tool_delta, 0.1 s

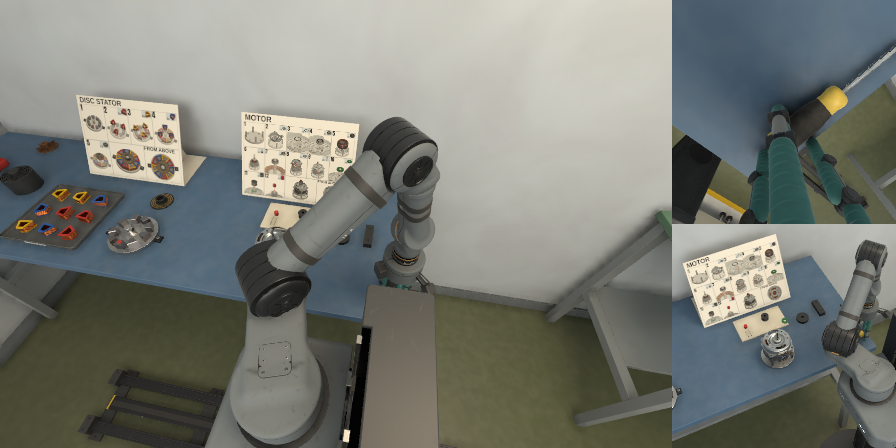R 167 798 417, 1 100 0, 19 0 98, 56. Base. Camera 816, 0 76 65, 100 0 0

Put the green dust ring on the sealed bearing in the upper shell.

R500500491
